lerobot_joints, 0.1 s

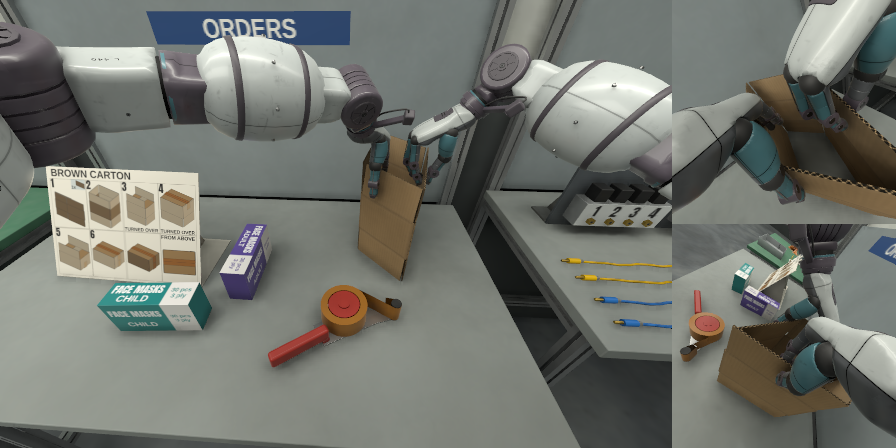R joints 115 46 -70 80 109 -78 -45, 820 -217 263, 0 0 -100, 21 98 0, 0, tips 23 48 153, 31 67 154, 6 65 154. L joints 134 20 -103 86 76 -55 59, 858 -112 238, -3 -10 -99, -96 28 0, 119, tips 22 9 152, 30 -129 154, 6 -130 155. Torso joints 386. Base. Head 0 38. Camera 238 0 569, 79 0 -62, 0 -100 0
{"right_j1.pos": 114.5, "right_j2.pos": 46.4, "right_j3.pos": -70.1, "right_j4.pos": 80.3, "right_j5.pos": 109.2, "right_j6.pos": -77.8, "right_j7.pos": -44.9, "right_grip.pos": 0, "right_thumb_x.pos": 22.6, "right_thumb_y.pos": 48.5, "right_thumb_z.pos": 152.8, "right_index_x.pos": 31.2, "right_index_y.pos": 66.8, "right_index_z.pos": 154.1, "right_middle_x.pos": 6.3, "right_middle_y.pos": 65.2, "right_middle_z.pos": 154.3, "left_j1.pos": 134.4, "left_j2.pos": 19.8, "left_j3.pos": -103.5, "left_j4.pos": 85.6, "left_j5.pos": 75.7, "left_j6.pos": -55.0, "left_j7.pos": 59.5, "left_grip.pos": 100, "left_thumb_x.pos": 22.2, "left_thumb_y.pos": 9.4, "left_thumb_z.pos": 151.5, "left_index_x.pos": 29.7, "left_index_y.pos": -129.4, "left_index_z.pos": 153.6, "left_middle_x.pos": 5.9, "left_middle_y.pos": -130.0, "left_middle_z.pos": 154.6, "t1.pos": 386.2, "forward.pos": 0.0, "left.pos": 0.0, "turn_left.pos": 0.0, "pan.pos": -0.1, "tilt.pos": 38.0}

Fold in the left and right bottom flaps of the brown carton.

{"right_j1.pos": 114.6, "right_j2.pos": 46.3, "right_j3.pos": -70.1, "right_j4.pos": 80.4, "right_j5.pos": 109.2, "right_j6.pos": -77.9, "right_j7.pos": -44.8, "right_grip.pos": 0, "right_thumb_x.pos": 25.1, "right_thumb_y.pos": 76.5, "right_thumb_z.pos": 140.7, "right_index_x.pos": 28.9, "right_index_y.pos": 49.8, "right_index_z.pos": 146.7, "right_middle_x.pos": 6.9, "right_middle_y.pos": 55.3, "right_middle_z.pos": 149.3, "left_j1.pos": 134.6, "left_j2.pos": 20.6, "left_j3.pos": -103.5, "left_j4.pos": 87.6, "left_j5.pos": 75.0, "left_j6.pos": -55.5, "left_j7.pos": 60.9, "left_grip.pos": 99, "left_thumb_x.pos": 21.8, "left_thumb_y.pos": 8.3, "left_thumb_z.pos": 152.0, "left_index_x.pos": 29.9, "left_index_y.pos": -128.8, "left_index_z.pos": 153.8, "left_middle_x.pos": 5.6, "left_middle_y.pos": -130.4, "left_middle_z.pos": 154.7, "t1.pos": 386.1, "forward.pos": -0.1, "left.pos": 0.1, "turn_left.pos": 0.0, "pan.pos": 0.0, "tilt.pos": 38.0}
